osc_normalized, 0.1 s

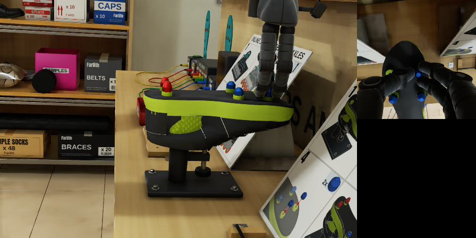R 753 -166 210, 0 1 -100, -16 -99 -1, 4, tips 0 -15 177, 15 12 178, -15 11 178. Base. Camera 473 -968 359, 14 96 -26, 99 -13 7

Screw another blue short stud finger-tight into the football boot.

[0.003, -0.002, 0.001, -0.002, 0.014, -0.301, 1.00, 0.000, 0.000, 0.000, 0.000, 0.000, 0.000, 0.000, 0.000, 0.000, 0.000, 0.000, 0.000]
